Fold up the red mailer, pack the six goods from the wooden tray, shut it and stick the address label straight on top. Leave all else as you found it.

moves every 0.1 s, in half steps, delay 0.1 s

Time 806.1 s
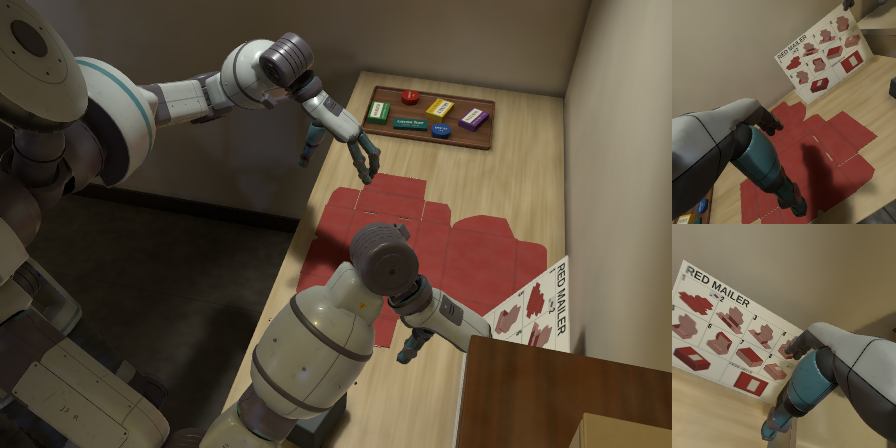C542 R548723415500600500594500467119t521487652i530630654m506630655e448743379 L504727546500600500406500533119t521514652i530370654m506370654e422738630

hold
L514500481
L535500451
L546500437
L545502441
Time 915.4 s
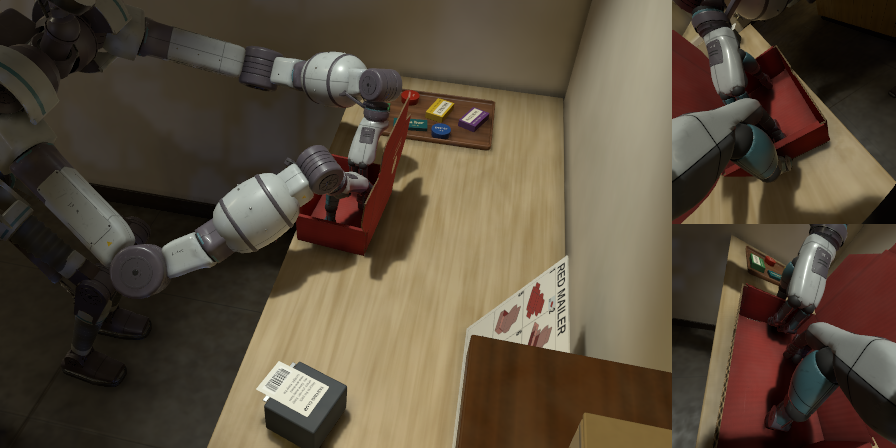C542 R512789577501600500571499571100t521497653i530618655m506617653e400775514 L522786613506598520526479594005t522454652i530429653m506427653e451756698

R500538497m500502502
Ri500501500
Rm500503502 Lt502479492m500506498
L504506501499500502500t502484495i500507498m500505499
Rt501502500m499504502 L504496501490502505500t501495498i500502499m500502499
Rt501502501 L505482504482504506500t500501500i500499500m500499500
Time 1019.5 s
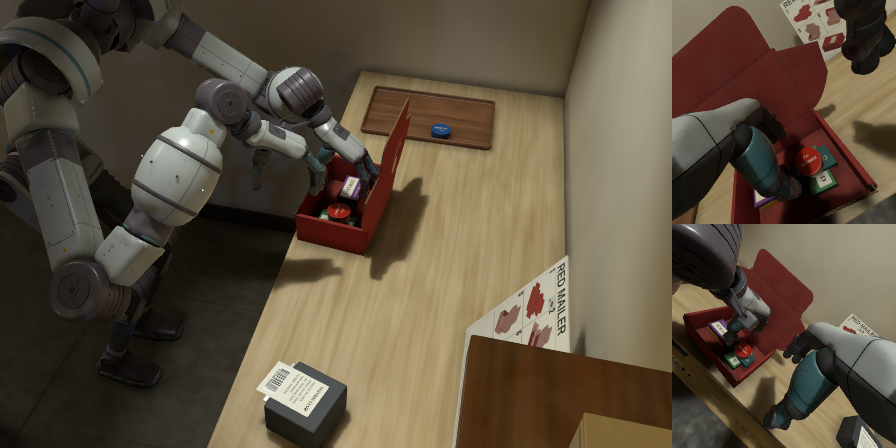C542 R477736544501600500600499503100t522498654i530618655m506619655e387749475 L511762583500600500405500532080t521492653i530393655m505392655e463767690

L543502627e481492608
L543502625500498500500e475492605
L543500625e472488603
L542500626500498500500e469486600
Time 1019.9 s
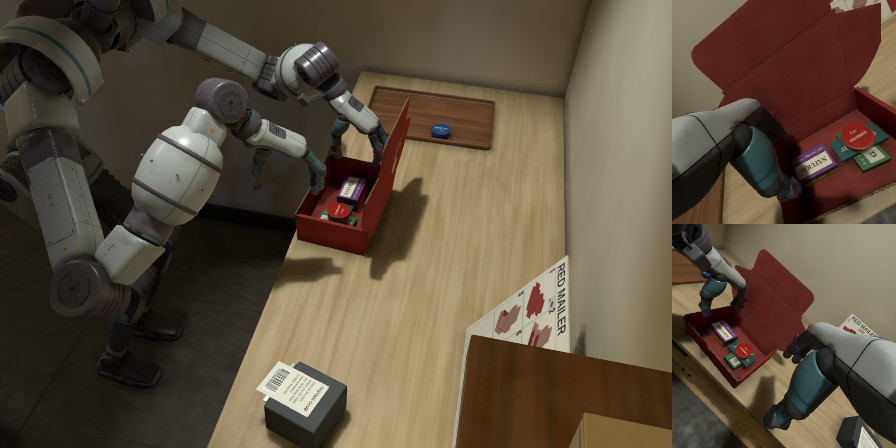C542 R477736544501600500600499503100t522498654i530618655m506619655e387749475 L520762610500600500405500531080t521492653i530393655m505392655e457766713

L545500626500496500500e467482596
L551504621e468478586
L565504612e475476571
L581506602502496501500e487474552
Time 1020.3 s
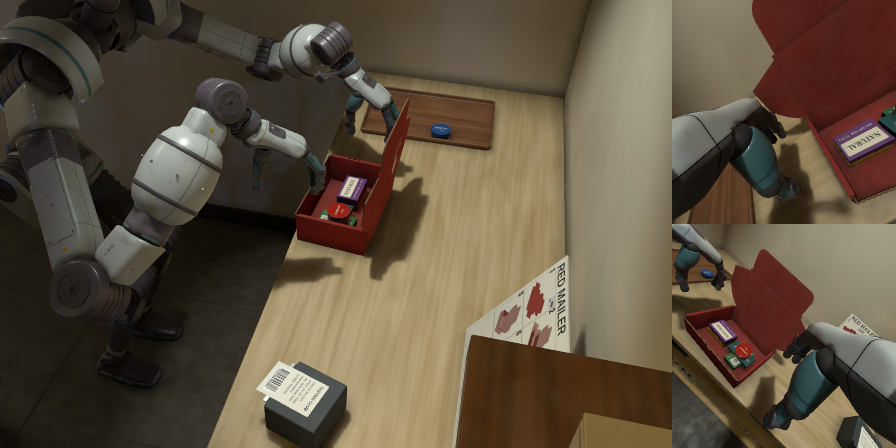C542 R477736545501600500600499503100t522498654i530618655m506619655e387749475 L530762636500600500404500529080t521492653i530393655m505392655e451761731

L597508589
L609508576500496500500
L614514567500496497500
L617514564500494497500
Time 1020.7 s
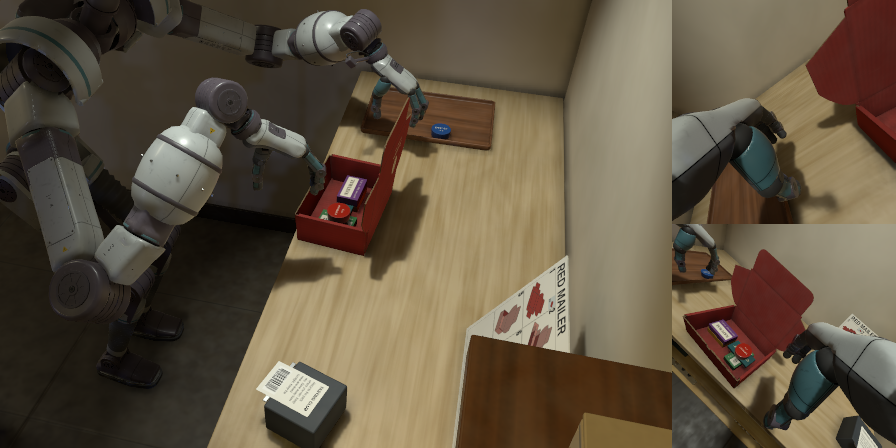C542 R477736545501600500600499503100t522498654i530618655m506619655e387749475 L548763653499600500404499528080t521492653i530393655m505392655e452757735

L617512564
L612510560500496497500
L600510552500496497500
L574506537
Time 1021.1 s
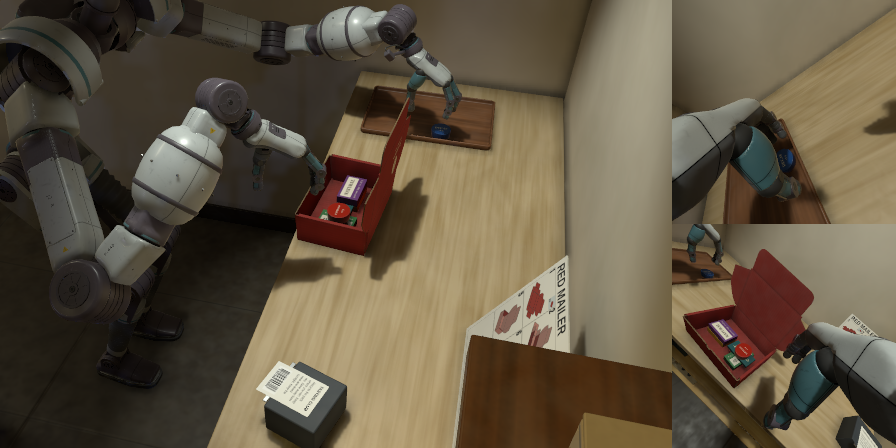C542 R477736545500600500600500503100t522498654i530618655m506619655e388749475 L573766666499600499403499525080t521492653i530393655m505392655e458752731

L535502517503498497500
L509500502
hold
hold
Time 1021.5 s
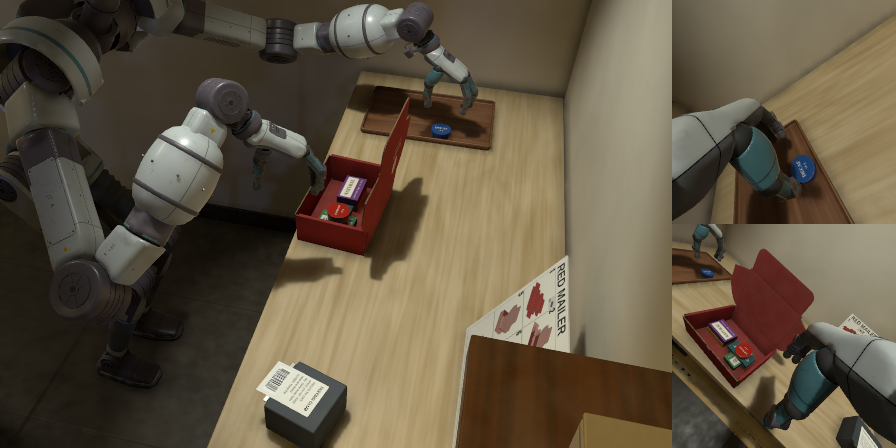C542 R477736544500600500600500503100t522498654i530618655m506619655e388749475 L582767672499600500403499523080t521492653i530393655m505392655e462749728

L500502500
hold
L502502501
hold
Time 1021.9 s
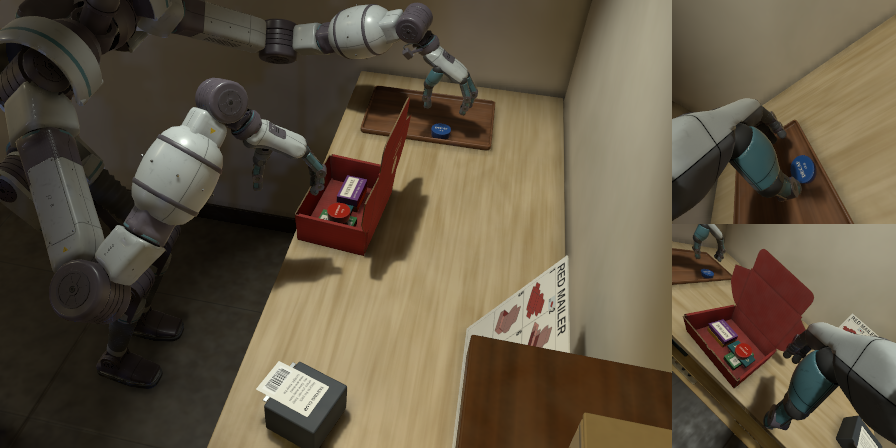C542 R477736545500600500600500503100t522498654i530618655m506619655e388749475 L582767672500600500403500523080t521492653i530393655m505392655e462750728

hold
L501500498
hold
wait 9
L498532499
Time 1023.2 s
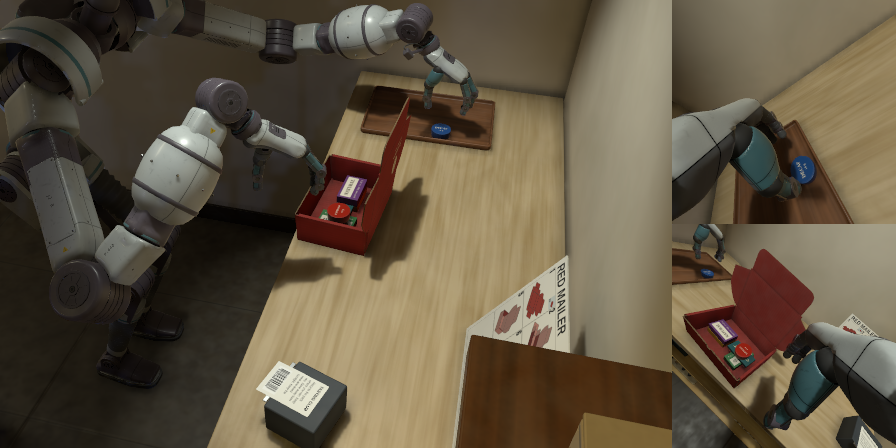C542 R477736544500600500600500503100t522498654i530618655m506619655e388749475 L583767672500600500403500523080t521492653i530393655m505392655e462750727

L498562499
L500574500
L502562501
L498558499
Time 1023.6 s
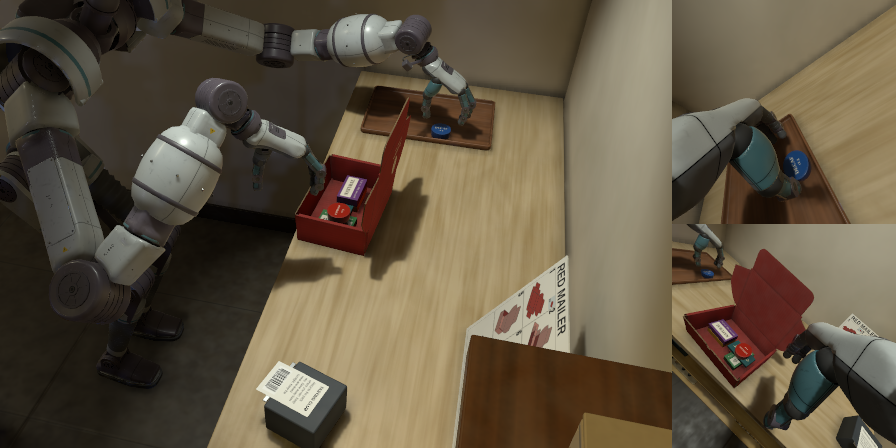C542 R477736545500600500600500503100t522498654i530618655m506619655e388749475 L583779672499600500403499523080t521492653i530393655m505392655e459755727

L498552499e487516502
L498532499
hold
hold
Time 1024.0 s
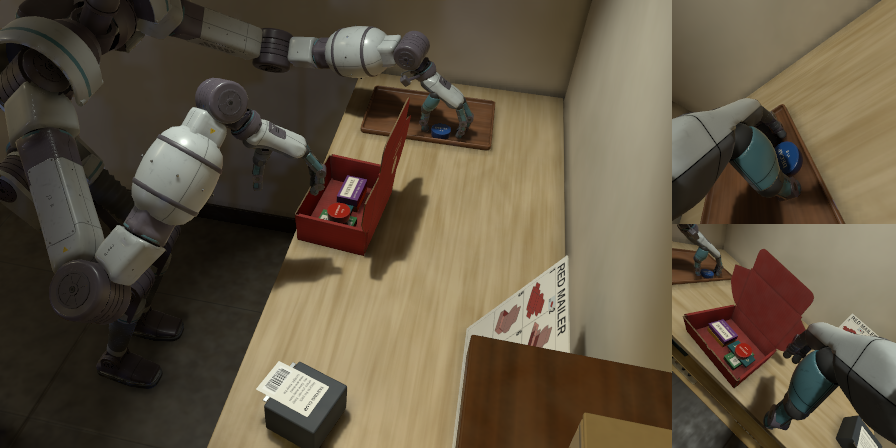C542 R477736545500600500600500503100t522498654i530618655m506619655e388749475 L582787671500600500403500523080t521492653i530393655m505392655e457757727

hold
L500500500
hold
L500498500
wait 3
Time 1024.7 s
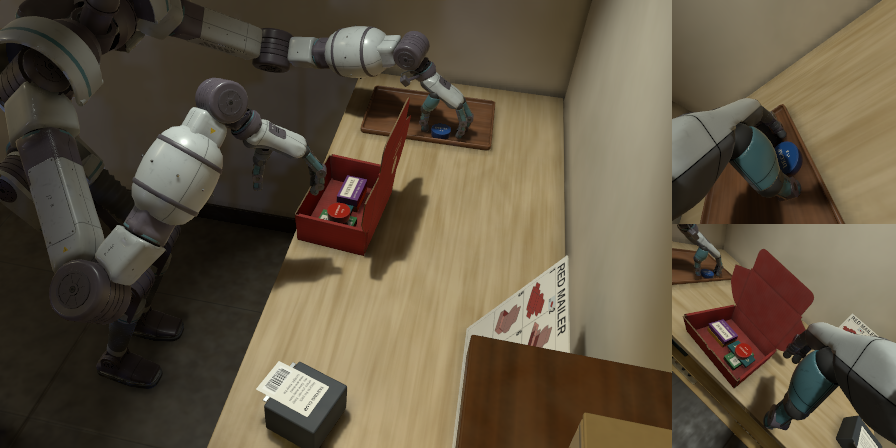C542 R477736544500600500600500503100t522498654i530618655m506619655e388749475 L582787671500600500403500523080t521492653i530393655m505392655e457757727

hold
Li500499500m500501500
Lt500496500i500503500m500504500
Lt500495500i500504500m500505500
Lm500505500
Lt500496500i500504500m500505500
Lt500496500i500504500m500506500
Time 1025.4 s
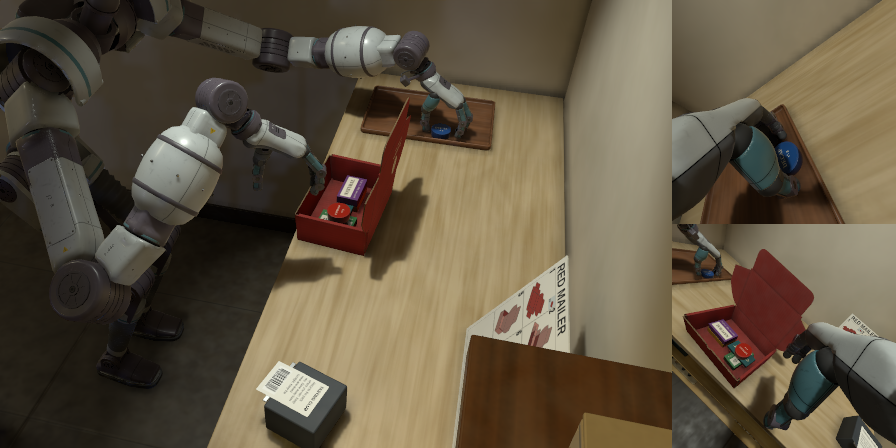C542 R477736544500600500600500503100t522498654i530618655m506619655e388749475 L582787671500600500403500523071t522488653i530396655m505397655e457757727

Lt500496500i500504500m500506500
Lt500496500i500504500m500506500
Lt500496500i500505500m500506500
Lt500496500i500505500m500506500
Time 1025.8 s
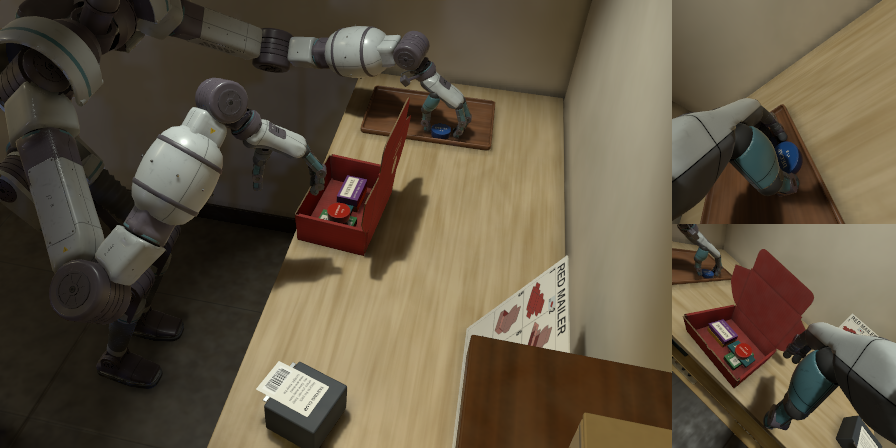C542 R477736544500600500600500503100t522498654i530618655m506619655e388749475 L582787671500600500403500523061t522483653i530401655m506404655e457757727

Lt500496500i500506500m500506500
Lt500496500i500506500m500506500
Lt500496500i500506500m500506500
Lt500499500i500502500m500501499
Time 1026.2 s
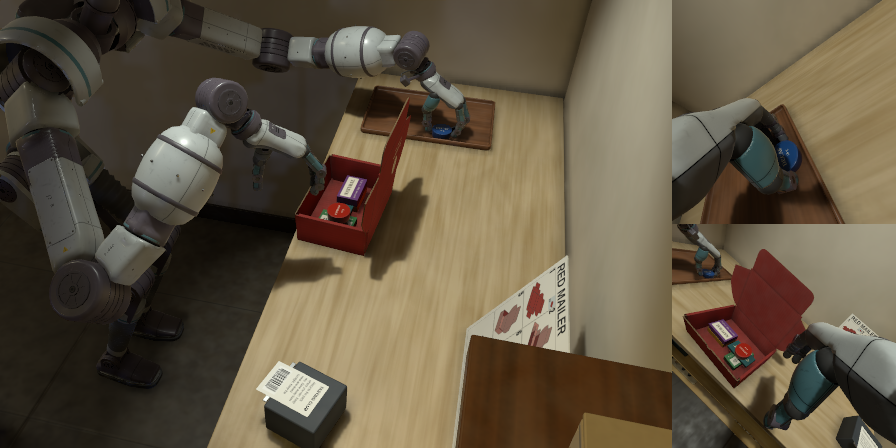C542 R477736544500600500600500503100t522498654i530618655m506619655e388749475 L582787671500600500403500523052t522481653i530407655m506410655e457757727

Lt500493499i500504499m500502499
Lt500487498i500507498m500503498
Lt501484497i500508498m501505498
Lt501486498
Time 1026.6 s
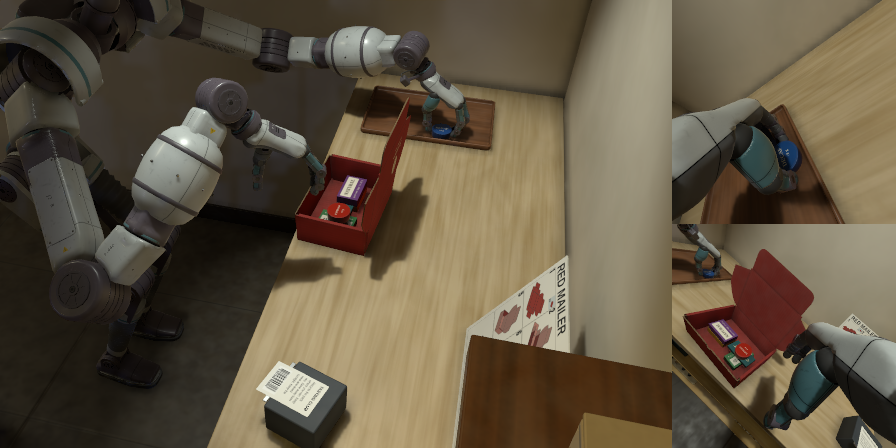C542 R477736544500600500600500503100t522498654i530618655m506619655e388749475 L582787671500600500403500523049t521479653i530408654m505411654e457757727

Lt501485498i499510499m501506499
hold
hold
hold
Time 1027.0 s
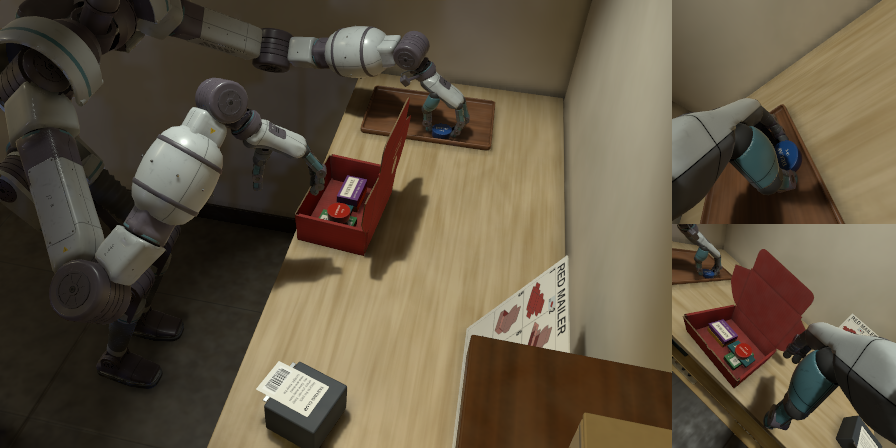C542 R477736544500600500600500503100t522498654i530618655m506619655e388749475 L582787671500600500403500523049t522479653i530408655m506411655e457757727

hold
L500470500
L500440500
L500424500
L498434499
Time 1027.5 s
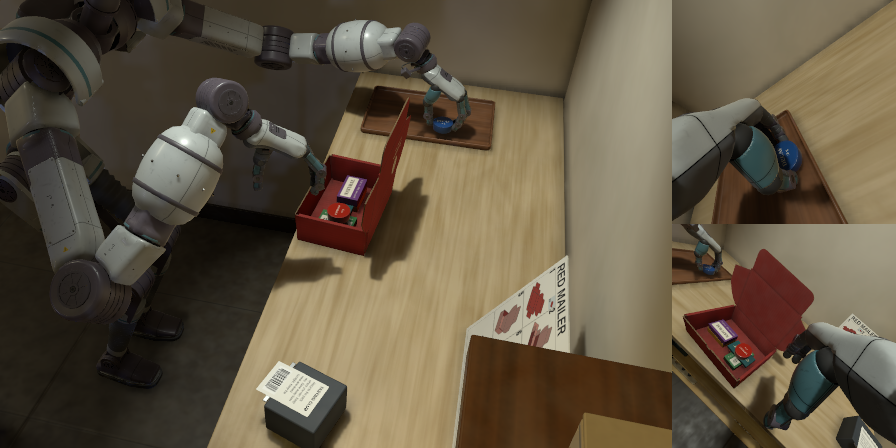C542 R477736544500600500600500503100t522498654i530618655m506619655e388749475 L582777671500600500403500523049t522479653i530408655m506411655e459754728

L500458500
hold
hold
L500500500
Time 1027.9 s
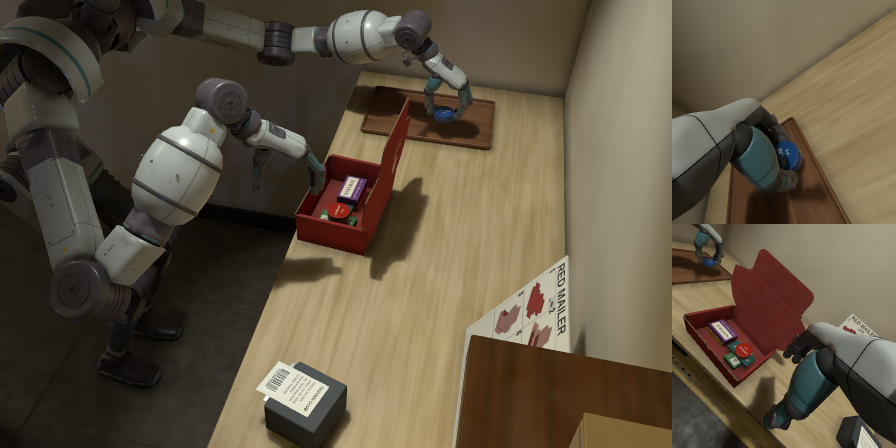C542 R477736544500600500600500503100t522498654i530618655m506619655e388749475 L582772671500600500403500523049t522479653i530408655m506411655e460752728

hold
hold
hold
L491468495
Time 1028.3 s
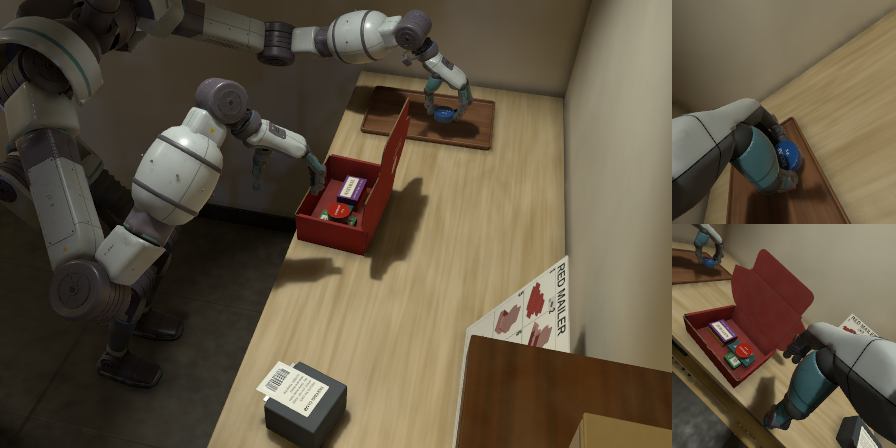C542 R477736544500600500600500503100t522498654i530618655m506619655e388749475 L582772671500600500403500523049t522479653i530408655m506411655e460752728

L476440488
L444442467500502500500
L408470447500504500500e475512526
L391490437500504500500
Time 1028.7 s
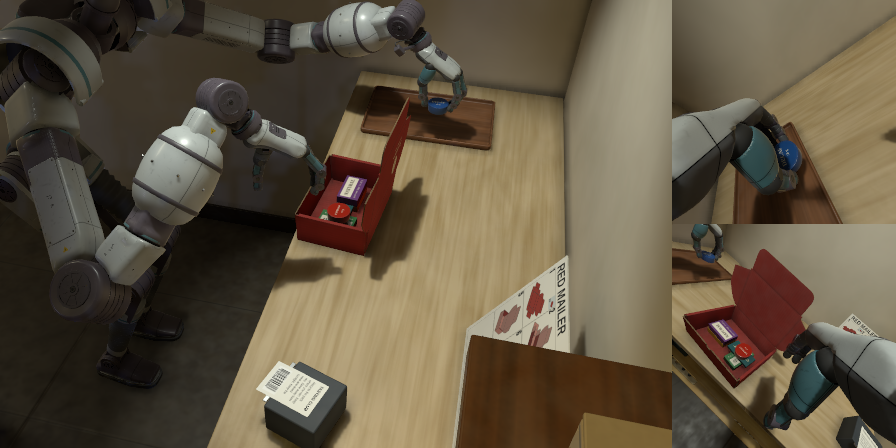C542 R477736544500600500600500503100t522498654i530618655m506619655e388749475 L574762666500600500403500524049t522479653i530408655m506411655e460750729

L388498437499504502500
L388504437500504503500
L389504436500504503500
L391502430499504504500
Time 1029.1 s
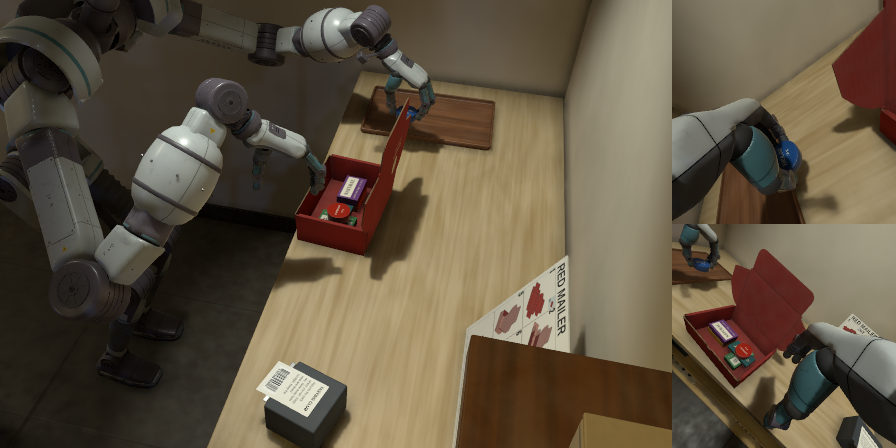C542 R477736545500600500600500503100t522498654i530618655m506619655e387749475 L547761651502600500404501527049t522479653i530408655m506412655e452757735

L399500424499504504500
L414502413500504503500
L429502402500504503500e520518449
L444502391500504503500
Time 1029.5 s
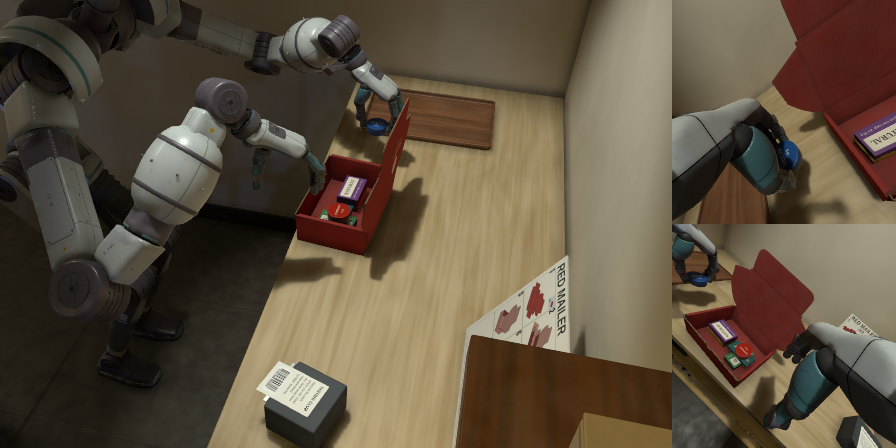C542 R477736545500600500600500503100t522498654i530618655m506619655e387749475 L531761636501600500404501529049t522479653i530408655m506412655e451762731

L456500385500504503500
L460502384
L463500386500504500500
L466502396500504500500
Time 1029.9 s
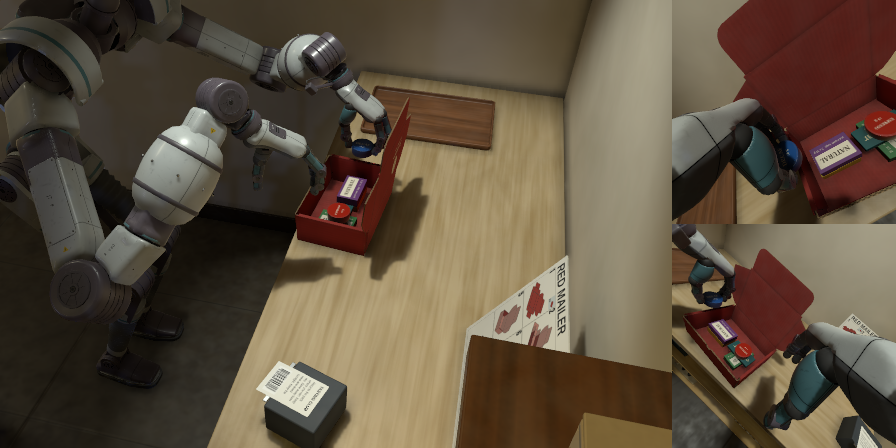C542 R477736544500600500600500503100t522498654i530618655m506619655e388749475 L520762609500600500405500531049t522479653i530408655m506412655e458766710

L470500413
L481500449
L494500482
hold
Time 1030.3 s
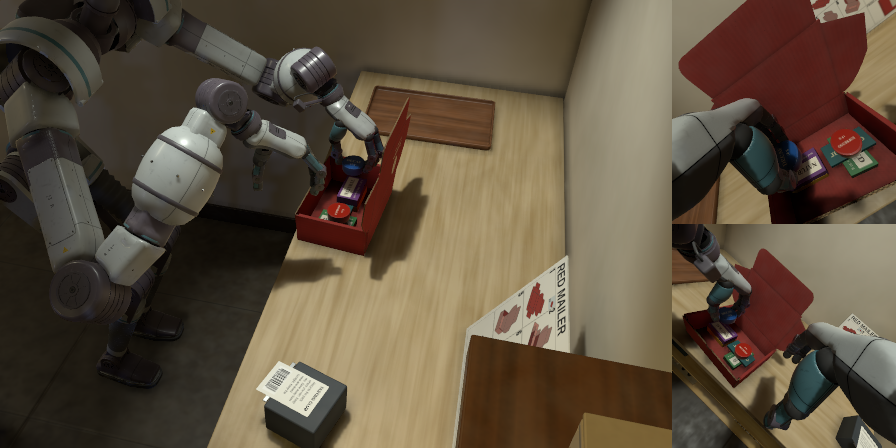C542 R477736544500600500600500503100t522498654i530618655m506619655e388749475 L516762597500600500405500532049t522479653i530408655m506412655e461767699

L500500503
hold
hold
hold
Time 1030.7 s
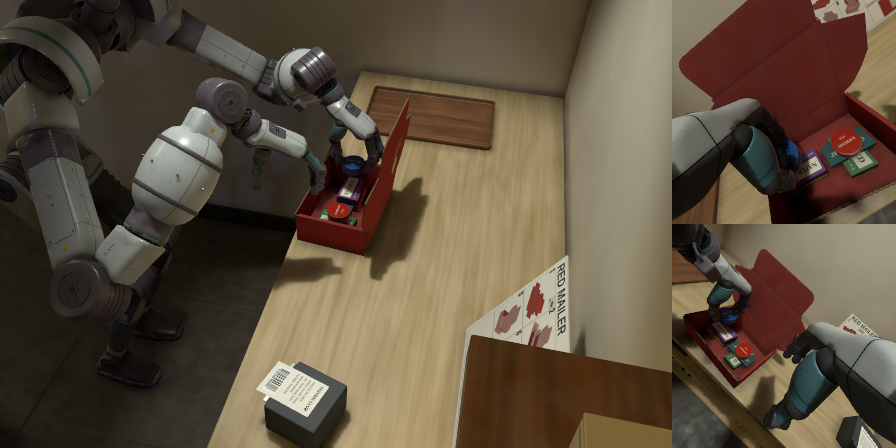C542 R477736544500600500600500503100t522498654i530618655m506619655e388749475 L516762597500600500405500532049t522479653i530408655m506412655e461767699

hold
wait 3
Lt502485498i500510498m500506498
L500502500
L500520500e494502510
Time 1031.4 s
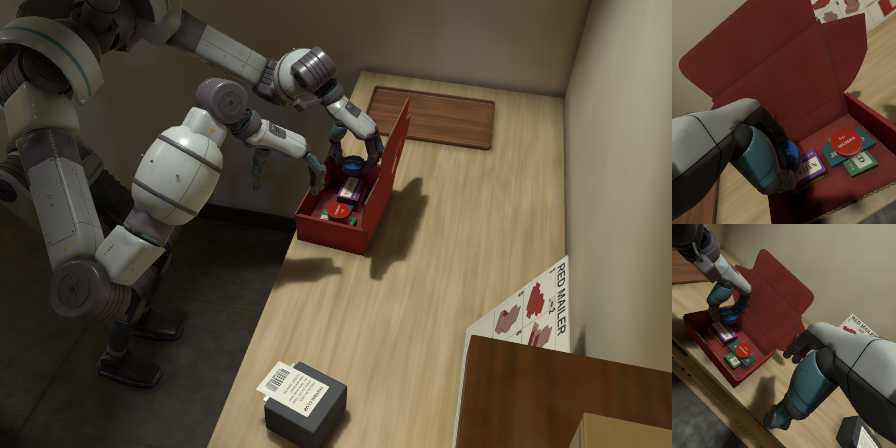C542 R477736544500600500600500503100t522498654i530618655m506619655e388749475 L516762597500600500405500532049t522479653i530408655m506412655e461767699

L500544500
L500554500
L500550500
L500538500
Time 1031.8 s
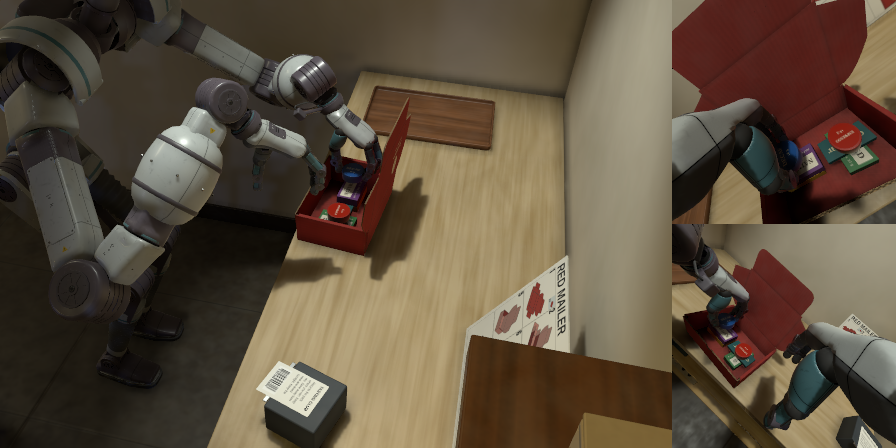C542 R477736545500600500600500503100t522498654i530618655m506619655e387749475 L516771597500600500405500532049t522479653i530409655m506412655e457771702

L498532499
L500518500
L500508500
hold
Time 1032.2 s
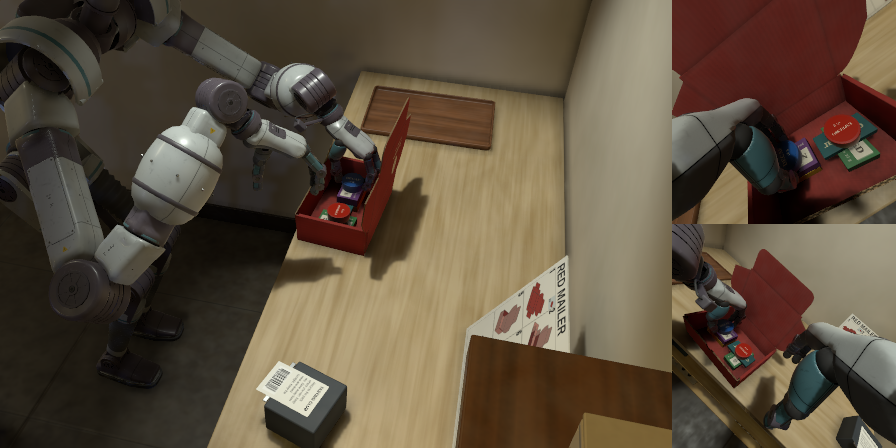C542 R477736544500600500600500503100t522498654i530618655m506619655e387749475 L516776597500600500405500532049t522479653i530409655m506412655e455772703

hold
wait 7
Lt500486498i500509498m500504499
Lt500494500i500504500m500502500
Lt500501500i500499500m500499500
